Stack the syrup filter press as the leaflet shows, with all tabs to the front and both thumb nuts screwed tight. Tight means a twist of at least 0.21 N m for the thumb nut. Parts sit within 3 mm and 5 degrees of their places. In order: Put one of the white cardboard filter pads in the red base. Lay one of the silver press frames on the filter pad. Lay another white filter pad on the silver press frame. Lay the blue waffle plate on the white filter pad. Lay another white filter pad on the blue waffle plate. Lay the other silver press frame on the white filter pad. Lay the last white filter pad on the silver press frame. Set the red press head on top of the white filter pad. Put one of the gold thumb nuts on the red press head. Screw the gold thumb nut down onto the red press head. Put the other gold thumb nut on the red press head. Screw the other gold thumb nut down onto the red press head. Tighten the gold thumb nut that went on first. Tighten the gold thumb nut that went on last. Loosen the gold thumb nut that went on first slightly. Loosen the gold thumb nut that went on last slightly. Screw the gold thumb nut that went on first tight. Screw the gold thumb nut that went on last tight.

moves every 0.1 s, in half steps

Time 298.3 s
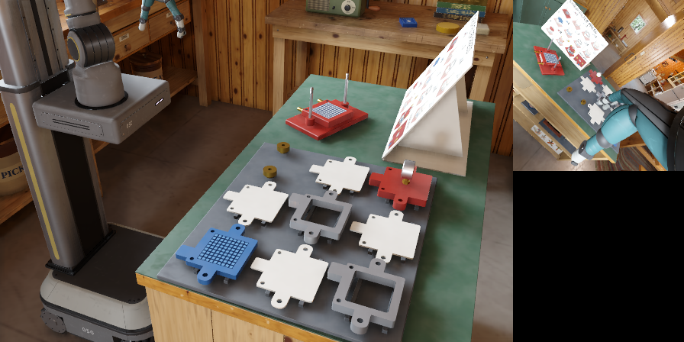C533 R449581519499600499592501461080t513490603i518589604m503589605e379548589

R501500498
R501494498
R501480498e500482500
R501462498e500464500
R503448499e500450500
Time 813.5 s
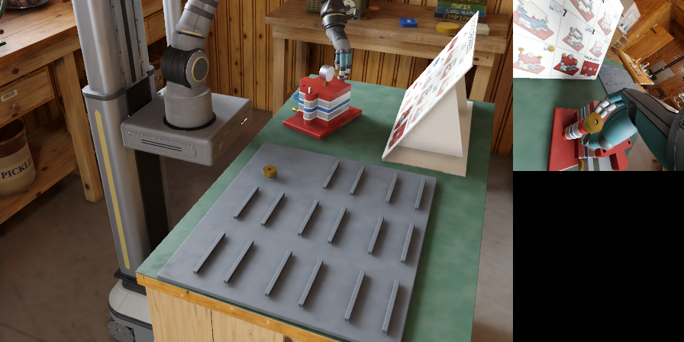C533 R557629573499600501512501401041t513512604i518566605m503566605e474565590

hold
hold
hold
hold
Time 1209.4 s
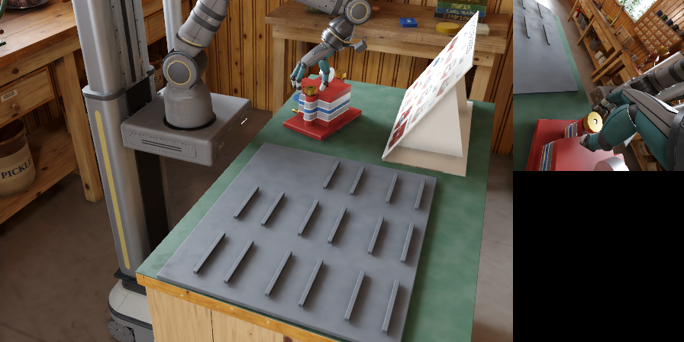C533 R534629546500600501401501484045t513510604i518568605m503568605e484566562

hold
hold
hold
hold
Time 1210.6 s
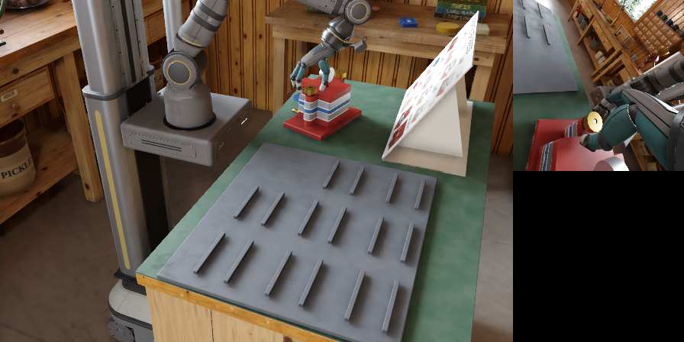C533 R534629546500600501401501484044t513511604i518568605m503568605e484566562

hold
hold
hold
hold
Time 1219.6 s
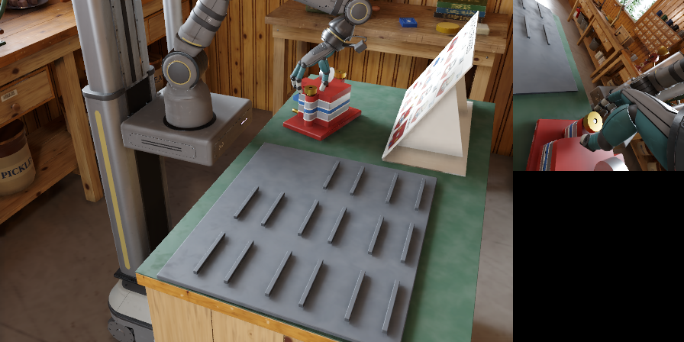C533 R534629546500600501401501484044t513511604i518568605m503568605e484566562

hold
hold
hold
hold
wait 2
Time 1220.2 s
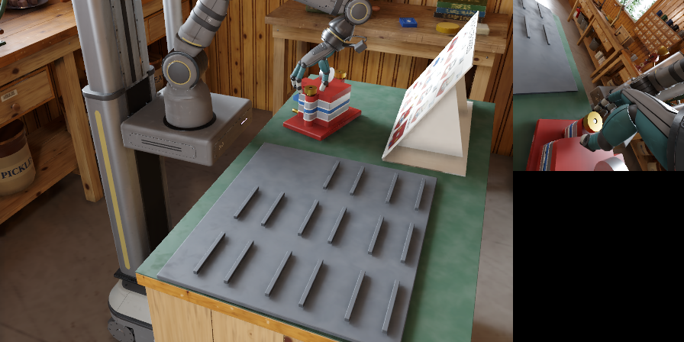C533 R534629546500600501401501484044t513511604i518568605m503568605e484566562

hold
hold
hold
hold
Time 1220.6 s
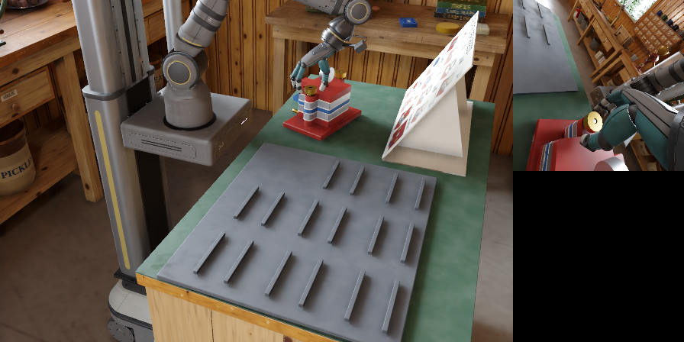C533 R534629546500600501401501484044t513511604i518568605m503568605e484566562

hold
hold
hold
hold
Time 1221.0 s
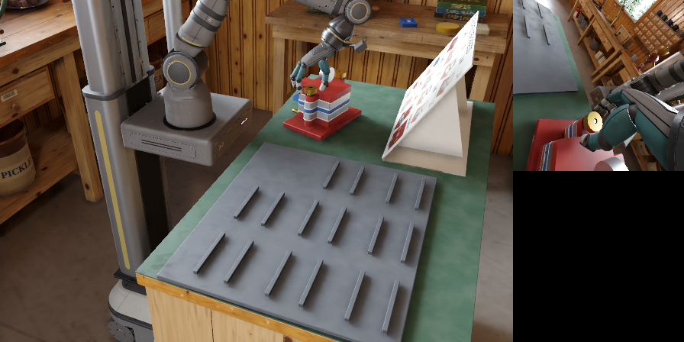C533 R534629546500600501401501484044t513511604i518568605m503568605e484566562

hold
hold
hold
hold
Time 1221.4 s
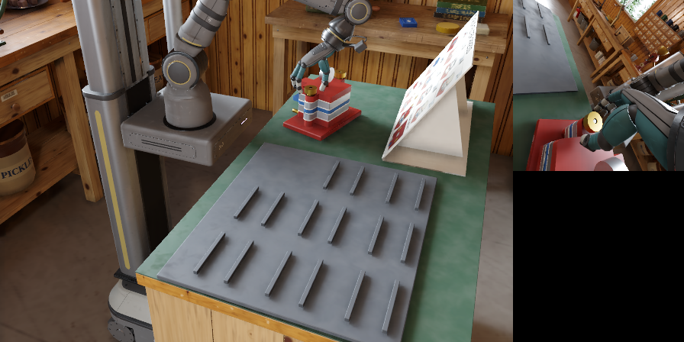C533 R534629546500600501401501484044t513511604i518568605m503568605e484566562

hold
hold
hold
hold
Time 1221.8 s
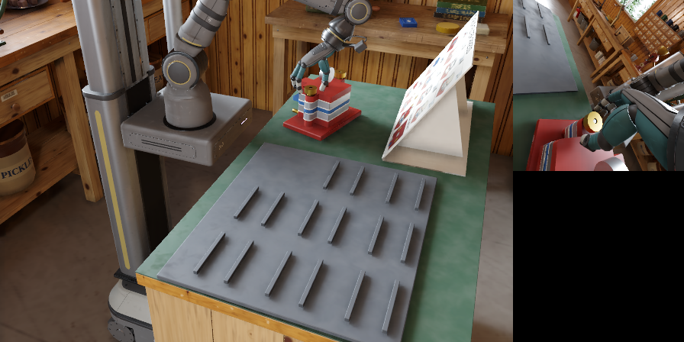C533 R534629546500600501401501484044t513511604i518568605m503568605e484566562

hold
hold
hold
hold
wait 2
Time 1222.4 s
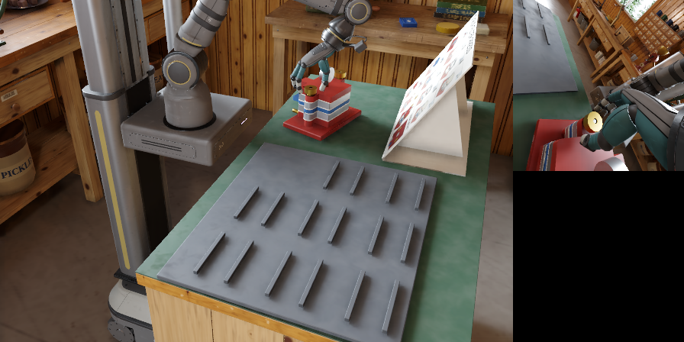C533 R534629546500600501401501484044t513511604i518568605m503568605e484566562

hold
hold
hold
hold
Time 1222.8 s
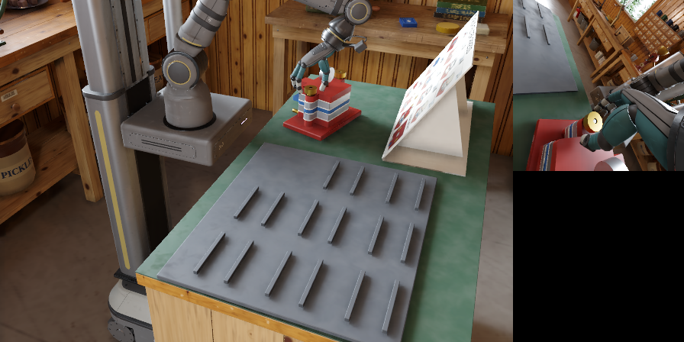C533 R534629546500600501401501484044t513511604i518568605m503568605e484566562

hold
hold
hold
hold
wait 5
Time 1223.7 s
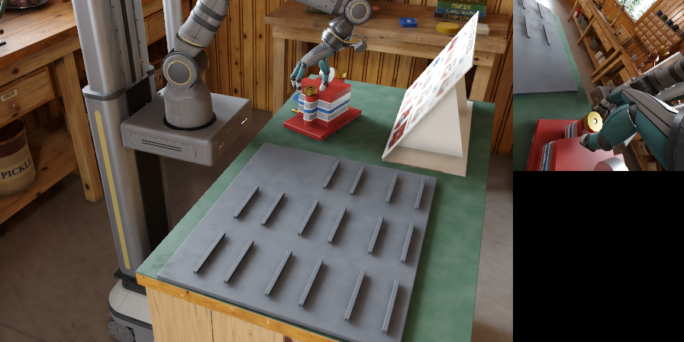C533 R534629546500600501401501484044t513511604i518568605m503568605e484566562

hold
hold
hold
hold
hold
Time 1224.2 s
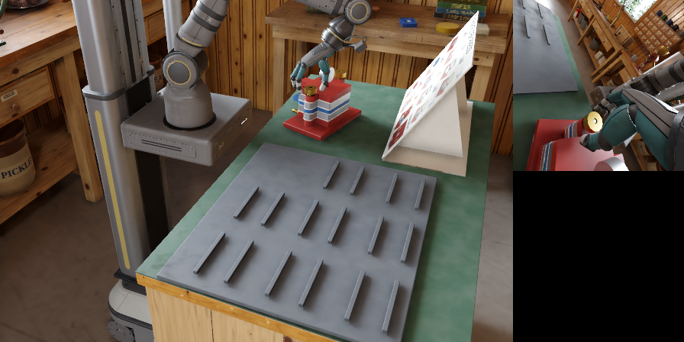C533 R534629546500600501401501484044t513511604i518568605m503568605e484566562

hold
hold
hold
hold
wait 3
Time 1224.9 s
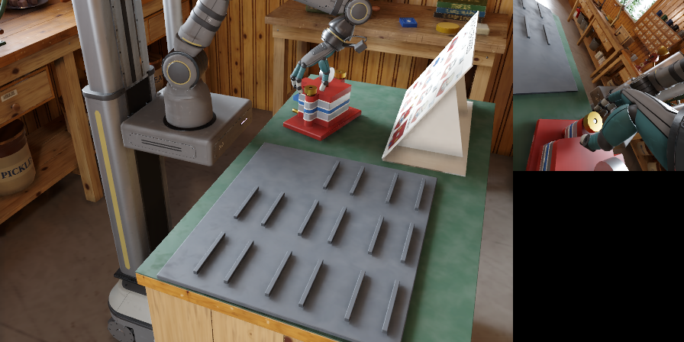C533 R534629546500600501401501484044t513511604i518568605m503568605e484566562

hold
hold
hold
hold
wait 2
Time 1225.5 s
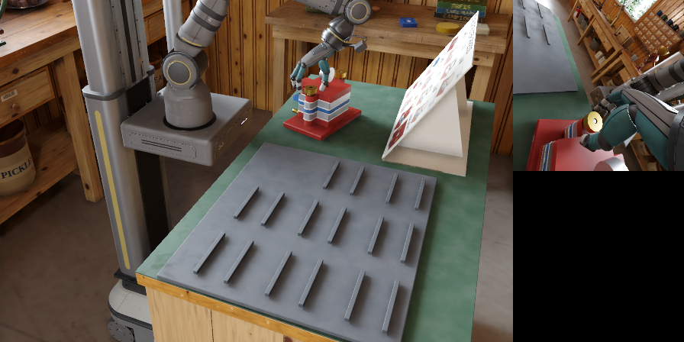C533 R534629546500600501401501484044t513511604i518568605m503568605e484566562

hold
hold
hold
hold
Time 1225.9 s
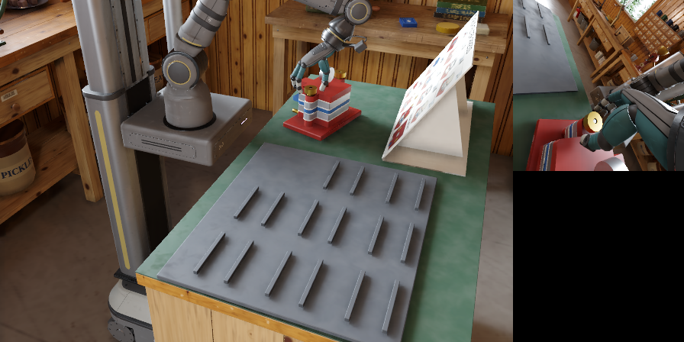C533 R534629546500600501401501484044t513511604i518568605m503568605e484566562

hold
hold
hold
hold
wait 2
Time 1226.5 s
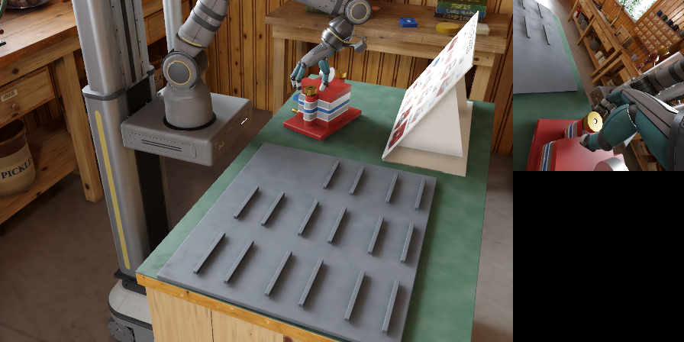C533 R534629546500600501401501484044t513511604i518568605m503568605e484566562

hold
hold
hold
hold
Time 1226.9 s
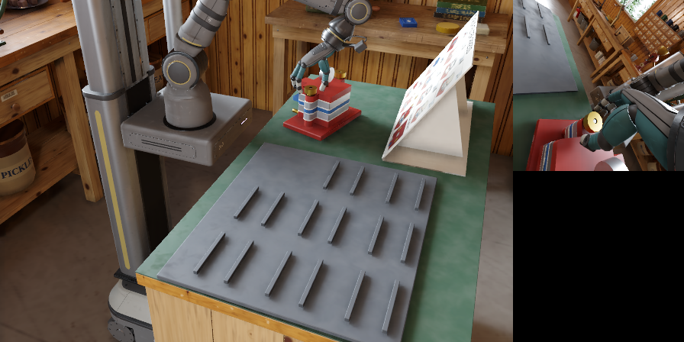C533 R534629546500600501401501484044t513511604i518568605m503568605e484566562

hold
hold
hold
hold
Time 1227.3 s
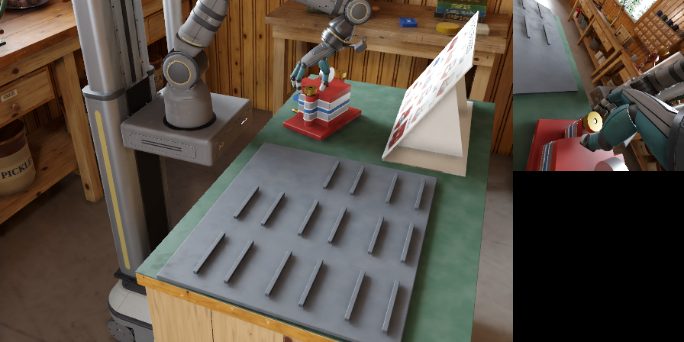C533 R534629546500600501401501484044t513511604i518568605m503568605e484566562

hold
hold
hold
hold
